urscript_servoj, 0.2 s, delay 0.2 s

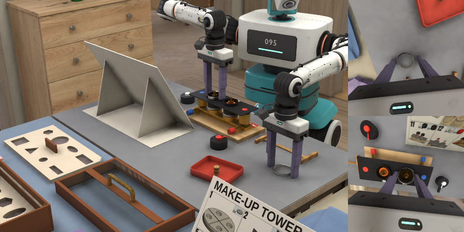R joints 118 22 -98 95 116 -91 84, 424 -64 101, 0 0 -100, -23 -97 0, 59. L joints 108 25 -123 45 119 -85 0, 622 301 13, 0 0 -100, -23 -97 0, 77. Torso joints 205. Base. Camera 1863 887 791, -72 -57 -41, -61 79 -3
servoj([2.0643, 0.3907, -1.7131, 1.6579, 2.0310, -1.5875, 1.4709]) # right
rq_move(138) # right
servoj([1.8826, 0.4351, -2.1388, 0.7814, 2.0786, -1.4852, 0.0055]) # left
rq_move(102) # left
set_torso([0.205])
set_base([0.000, 0.000, 0.0000])

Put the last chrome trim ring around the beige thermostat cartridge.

servoj([2.0583, 0.3898, -1.7155, 1.6598, 2.0255, -1.5821, 1.4726]) # right
rq_move(116) # right
servoj([1.8819, 0.4347, -2.1385, 0.7802, 2.0787, -1.4852, 0.0056]) # left
rq_move(157) # left
set_base([0.000, 0.000, 0.0001])
